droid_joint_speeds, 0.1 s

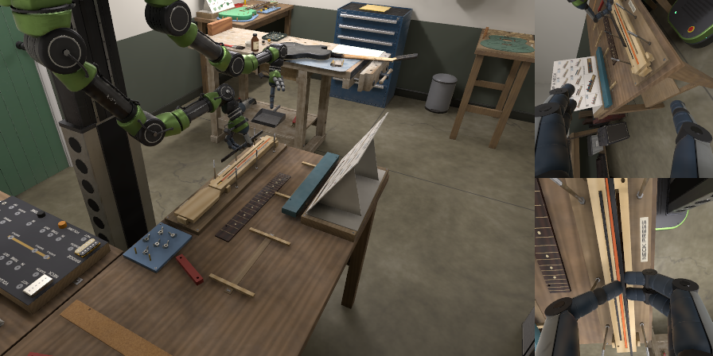R joints -74 28 72 -38 -89 -110, 300 309 971, 0 -4 -100, -100 -1 0, 0, tips 0 -9 128, 12 8 130, -12 8 130. L joints 80 46 47 7 -112 -127, 262 715 1048, 47 -71 -52, -47 30 -83, 126, tips 0 75 145, 12 -74 147, -12 -74 147. Torso joints 744. Base. Camera 1050 -846 1787, -38 73 -57, 88 48 2

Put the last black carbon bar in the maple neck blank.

[0.00, 0.02, -0.31, -0.02, 0.23, 0.19, 1.00, 0.000, 0.000, 0.000, 0.000, 0.000, 0.000, 0.000, 0.000, 0.000, 0.00, 0.00, 0.00, 0.00, 0.00, 0.00, 0.00, 0.000, 0.000, 0.000, 0.000, 0.000, 0.000, 0.000, 0.000, 0.000, 0.000, 0.000, 0.000, 0.00]
